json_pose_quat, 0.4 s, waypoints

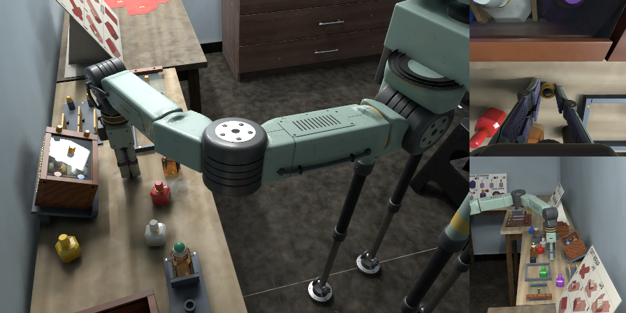R 667 -390 25, 0 0 -100, -29 -96 0, 25. Camera 804 322 699, -38 -62 -69, -85 52 0
{"arm": {"position": [0.667, -0.390, 0.025], "rotation": [0.000, 0.989, -0.148, 0.002], "gripper": 0.025}}

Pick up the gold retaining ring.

{"arm": {"position": [0.669, -0.365, 0.113], "gripper": 0.000}}
